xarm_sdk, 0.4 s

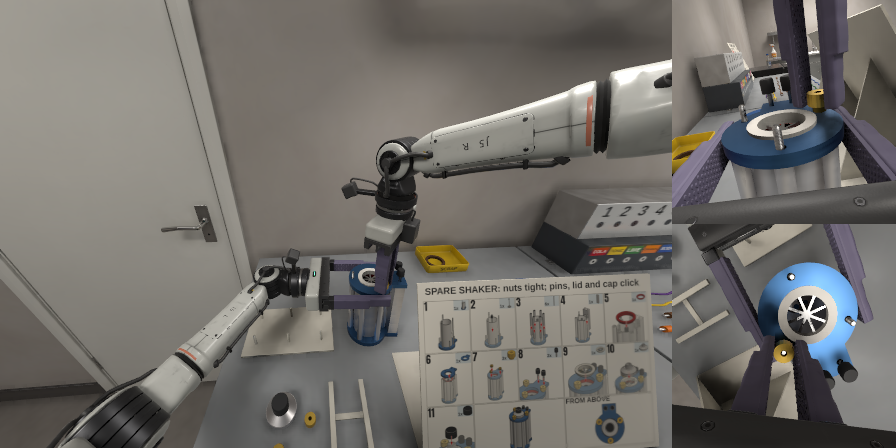R 516 -119 196, 0 0 -100, 81 -58 0, 20. L 552 -122 164, -4 -100 0, -100 4 0, 100. Base. Camera 160 -4 536, 88 -4 -48, -4 -100 0
right.set_servo_cartesian([516.1, -119.2, 196.0, -180.0, -0.3, 54.5])
right.set_gripper_position(135)
left.set_servo_cartesian([551.9, -122.3, 164.0, -173.5, -89.8, -98.8])
left.set_gripper_position(667)
base.move(0.0, 0.0, 0.0)

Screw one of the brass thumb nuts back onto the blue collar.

right.set_servo_cartesian([517.1, -120.2, 195.9, -180.0, 0.0, 42.4])
right.set_gripper_position(234)
left.set_servo_cartesian([552.3, -122.0, 163.3, -182.8, -89.8, -89.4])
left.set_gripper_position(601)
base.move(-0.1, 0.0, 0.0)
